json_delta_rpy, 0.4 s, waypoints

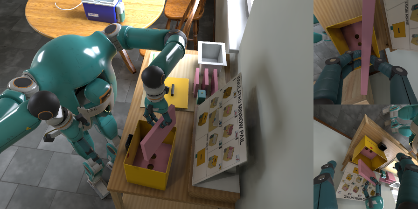R 404 -207 1223, 11 29 -95, -94 35 0, 126, tips 0 -75 146, 12 74 147, -12 74 147. L 476 40 1135, 10 2 -100, 98 16 10, 12, tips 0 15 144, 12 -14 146, -12 -14 146. Base. Camera 856 -391 1942, -43 47 -77, 74 67 0

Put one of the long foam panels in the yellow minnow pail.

{"right": {"position": {"x": 0.1, "y": 0.4, "z": 0.0}}, "left": {"position": {"x": 7.0, "y": -10.3, "z": -124.8}, "rotation": {"roll": 1.2, "pitch": 0.7, "yaw": 13.3}, "grip": 0.00, "thumb": {"thumb_x": 0.0, "thumb_y": -19.2, "thumb_z": -9.2}, "index": {"index_x": 0.0, "index_y": 16.5, "index_z": -6.8}, "middle": {"middle_x": 0.0, "middle_y": 16.5, "middle_z": -6.8}}, "base": {"forward": -0.1, "left": 0.1, "turn_left": 0.0}}
